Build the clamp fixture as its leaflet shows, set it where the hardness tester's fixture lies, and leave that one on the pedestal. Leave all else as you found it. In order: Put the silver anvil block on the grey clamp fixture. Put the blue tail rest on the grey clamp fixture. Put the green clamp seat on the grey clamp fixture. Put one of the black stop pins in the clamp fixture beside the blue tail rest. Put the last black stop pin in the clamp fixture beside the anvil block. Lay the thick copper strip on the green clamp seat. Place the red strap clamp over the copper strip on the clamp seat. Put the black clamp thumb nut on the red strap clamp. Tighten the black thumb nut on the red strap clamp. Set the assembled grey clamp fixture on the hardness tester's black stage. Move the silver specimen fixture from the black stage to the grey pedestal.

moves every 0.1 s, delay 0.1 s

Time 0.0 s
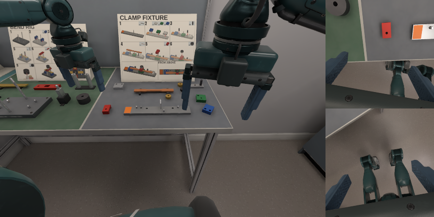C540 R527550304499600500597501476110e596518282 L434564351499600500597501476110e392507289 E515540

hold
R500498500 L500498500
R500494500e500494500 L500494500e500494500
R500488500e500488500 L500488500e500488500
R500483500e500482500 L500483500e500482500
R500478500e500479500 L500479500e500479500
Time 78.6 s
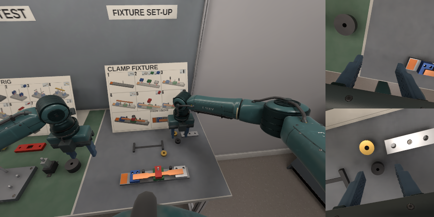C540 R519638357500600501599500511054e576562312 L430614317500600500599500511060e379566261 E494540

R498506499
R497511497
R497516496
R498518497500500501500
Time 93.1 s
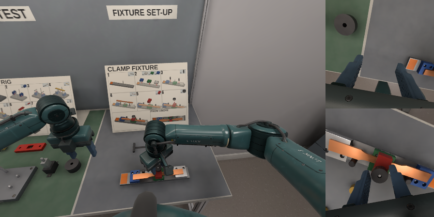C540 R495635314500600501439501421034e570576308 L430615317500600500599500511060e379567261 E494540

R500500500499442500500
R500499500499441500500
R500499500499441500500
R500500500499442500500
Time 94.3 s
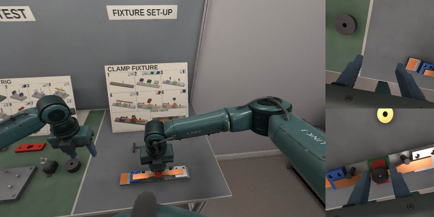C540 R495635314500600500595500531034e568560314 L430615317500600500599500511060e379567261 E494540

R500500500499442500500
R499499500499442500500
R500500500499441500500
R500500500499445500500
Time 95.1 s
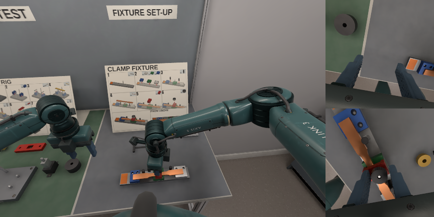C540 R495635314500600500510500600034e566555315 L430615317500600500599500511060e379567261 E494540

R500500499500504500466
R500500500501524500500
R500500500501545500500
R500500501501557500500
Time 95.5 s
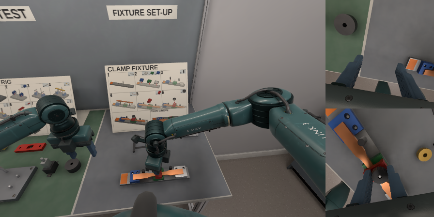C540 R495635314500600500541500591027e567556315 L430615317500600500599500511060e379567261 E494540

R500500500501559500500
R500500500501559500500
R500500500501559500500
R500500500501558500500
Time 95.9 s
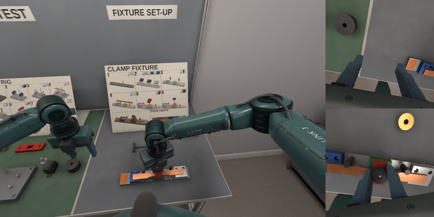C540 R495635314500600500592500540027e568559314 L430615317500600500599500511060e379566261 E494540

R500500500501559500500
R500500500501559500500
R499500500501559500500
R499500500501559500500
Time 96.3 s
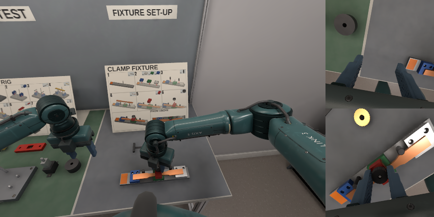C540 R495635314500600500585500448027e569565312 L430615317500600500599500511060e379567261 E494540

R499500500501558500500
R499500500501558500500
R499501500501559500500
R499501500502559500500
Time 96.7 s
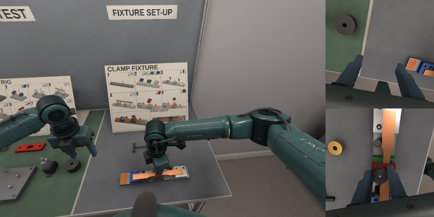C540 R495635314500600499519499402027e570570311 L430615317500600500599500511060e379566261 E494540

R499501501502559500500
R499501501502558500500
R499501501502559500500
R499501501502560500500
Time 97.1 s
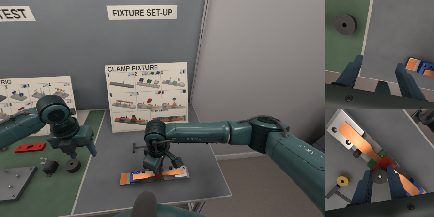C540 R495635314500600499438499421027e570576308 L430615317500600500599500511060e379567262 E494540

R499501501502559500500
R500501501502559500500
R500501501502559499500
R500501501501559499500
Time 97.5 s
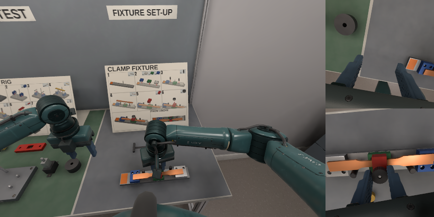C540 R495635314500600500400500493027e570582305 L430615317500600500599500511060e379567262 E494540

R500501501501560499500e496520488
R501501501501559499500
R501501501501558499500
R501501501501559499500
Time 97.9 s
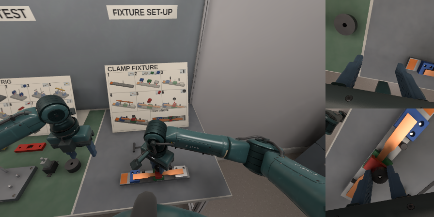C540 R495635314500600500429500570027e569589300 L430614317500600500599500511060e379566262 E494540

R501501501501552499514
R501501501501512499508
R501501500500469500500
R500500500499446500500
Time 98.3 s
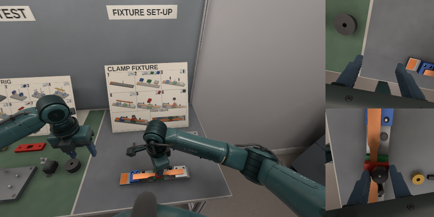C540 R495635314500600500454500589035e567592297 L430614317500600500599500511060e379566261 E494540

R500500500499442500500
R500500500499441500500
R500500500499441500500
R499499500499441500500
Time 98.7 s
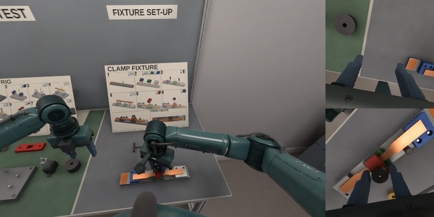C540 R495635314500600500403500525035e569585302 L430614317500600500599500511060e379566262 E494540

R499499500499441500500
R500500500499441500500
R500500500499441501500
R500500500499442501500
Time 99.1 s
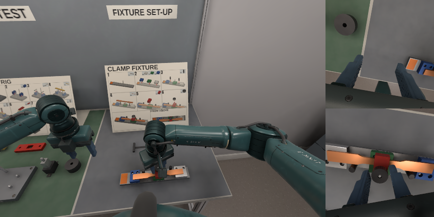C540 R495635314500600500423500436035e570577307 L430614317500600500599500511060e379566261 E494540

R500499500499441500500
R500500500499441499500
R499500500499441500500
R500500500499442500500
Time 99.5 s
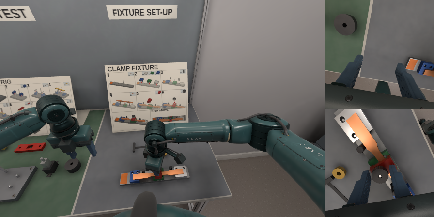C540 R495635314500600500498500400035e570571310 L430614317500600500599500511060e379566261 E494540

R500499500499442500500
R500499500499441500500
R499500500499442500500
R500500500499441500500
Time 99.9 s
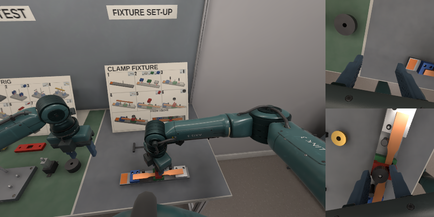C540 R495635314500600500573500432035e569566312 L430614317500600500599500511060e379566261 E494540

R500500500499441500500
R500500500499441500500
R499500500499441500500
R500500500499442499500
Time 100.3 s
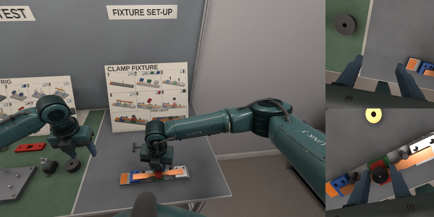C540 R495635314500600500600500509035e568561314 L430614317500600500599500511060e379566261 E494540

R500500500499441500500
R500500500499441500500
R500499500499441500500
R500500500500441500500
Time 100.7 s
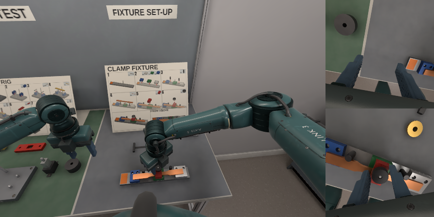C540 R495635314500600500559500581035e567557315 L430614317500600500599500511060e379566261 E494540

R500500500500445500500
R500500500500465500500
R499499500500487500500
R500500500
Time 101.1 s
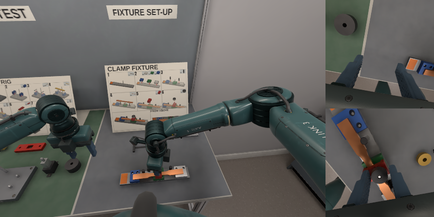C540 R495635314500600500511500599035e566555315 L430614317500600500599500511060e379566261 E494540

hold
R500500500500504500466
R500500500500523500500
R500501500500545500500
